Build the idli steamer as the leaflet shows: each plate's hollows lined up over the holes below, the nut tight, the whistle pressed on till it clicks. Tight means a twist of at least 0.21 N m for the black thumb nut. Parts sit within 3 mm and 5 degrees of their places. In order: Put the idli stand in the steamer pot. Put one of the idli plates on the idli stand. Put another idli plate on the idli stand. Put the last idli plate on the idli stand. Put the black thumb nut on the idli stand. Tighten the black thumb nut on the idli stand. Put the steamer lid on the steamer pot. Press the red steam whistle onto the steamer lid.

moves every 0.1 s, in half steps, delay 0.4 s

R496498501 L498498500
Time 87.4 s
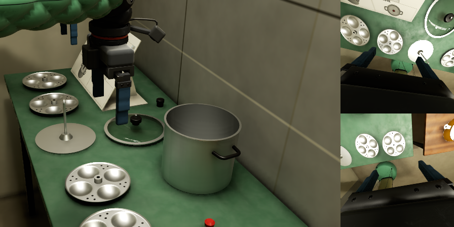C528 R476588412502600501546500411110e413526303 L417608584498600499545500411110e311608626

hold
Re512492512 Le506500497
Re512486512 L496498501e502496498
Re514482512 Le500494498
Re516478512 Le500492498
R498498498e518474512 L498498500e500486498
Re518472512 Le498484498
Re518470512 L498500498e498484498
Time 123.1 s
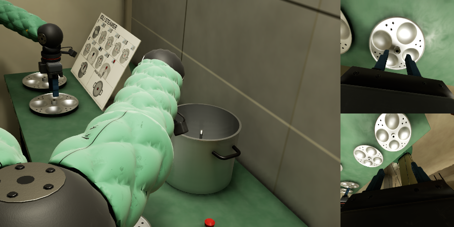C528 R478622420465593504487499401066e478555296 L401662586498600499545500411046e287579629

R500588498e523512521
R499590496e524514523
R500584498e526514526
R498568500e524520525
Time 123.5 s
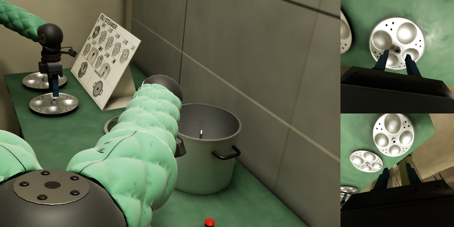C528 R478637420464593503487499401047e480558298 L401662586498600499545500411046e287579629

R498556498e516528516
R498538498e512526510
R500520498e507516507
R500508498e505510503
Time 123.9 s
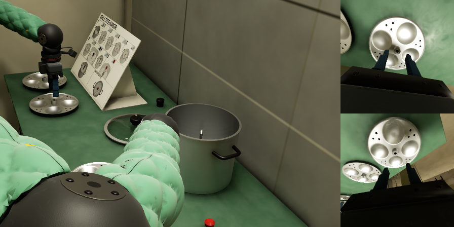C528 R478656420464593503487499401047e484561302 L401662586498600499545500411046e287580629

Re505506505
hold
hold
R498504500
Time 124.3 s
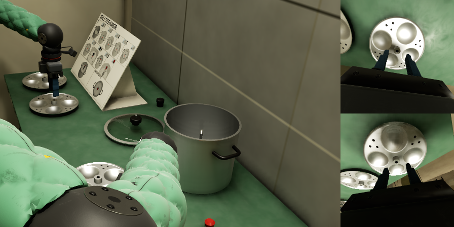C528 R478666420464593503487499401047e486565303 L401662586498600499545500411046e287579629

R498508500e507514505
R500514498e507518505
R500520498e505514507
R498520500
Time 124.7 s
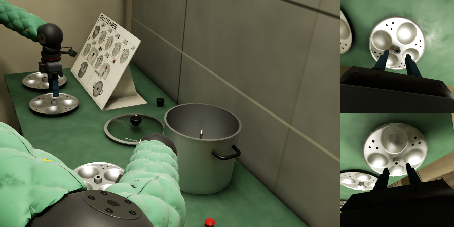C528 R478666420465593504487499401047e486566303 L401662586498600499545500411046e287579629

R498518498
R498514498
R498512498
R498506500
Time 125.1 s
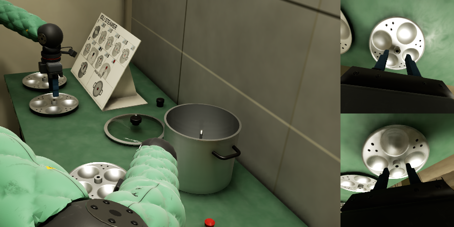C528 R478670420464593504487499401047e486569304 L401662586498600499545500411046e287579629

hold
hold
R498498498500500500460
R500498498500500500460
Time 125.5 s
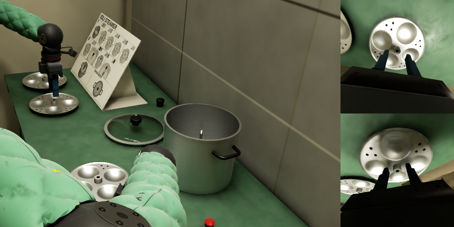C528 R478674420464593503487499401047e487570305 L401662586498600499545500411046e287579629

R500498498500500500460
R498498498500500500477
R498498498
hold
